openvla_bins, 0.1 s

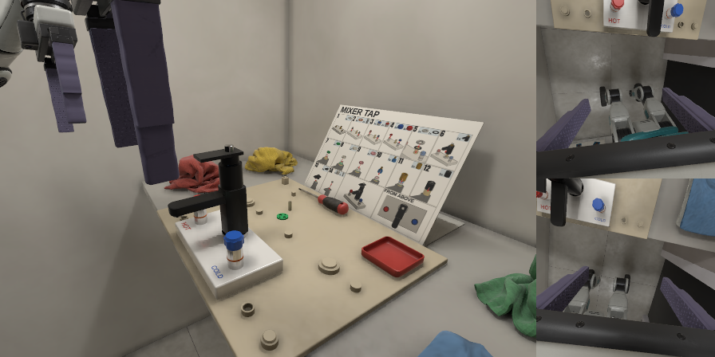R -123 -29 268, 2 93 36, 58 29 -76, 128. L -351 -101 499, 11 99 13, 66 2 -75, 128. Base. Camera 382, -2 -93 -36

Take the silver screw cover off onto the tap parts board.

128 128 128 128 128 128 255 130 128 125 135 132 132 255 128 128 128
